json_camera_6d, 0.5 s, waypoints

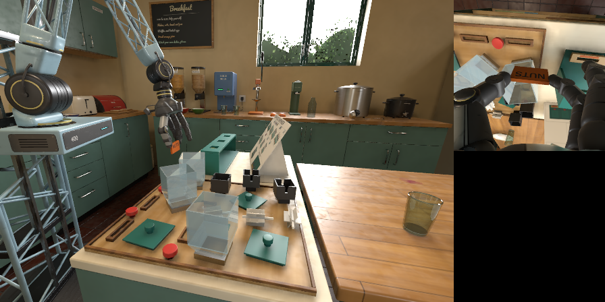R -222 -42 856, 16 97 17, 21 -20 96, 64, tips 0 -44 175, 30 96 176, 0 42 178, -30 95 176. Base. Camera 394, 1 -96 -28
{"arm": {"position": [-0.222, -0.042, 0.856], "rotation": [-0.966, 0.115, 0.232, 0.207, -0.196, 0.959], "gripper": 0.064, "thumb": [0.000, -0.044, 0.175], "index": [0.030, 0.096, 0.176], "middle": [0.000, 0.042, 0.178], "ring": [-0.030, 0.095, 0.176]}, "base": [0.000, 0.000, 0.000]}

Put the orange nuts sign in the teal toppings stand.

{"arm": {"position": [-0.169, -0.083, 0.990], "rotation": [-0.931, 0.230, 0.284, 0.219, -0.271, 0.937], "gripper": 0.049, "thumb": [0.000, -0.016, 0.168], "index": [0.030, 0.096, 0.175], "middle": [0.000, -0.001, 0.164], "ring": [-0.030, 0.095, 0.176]}, "base": [0.000, 0.000, 0.000]}
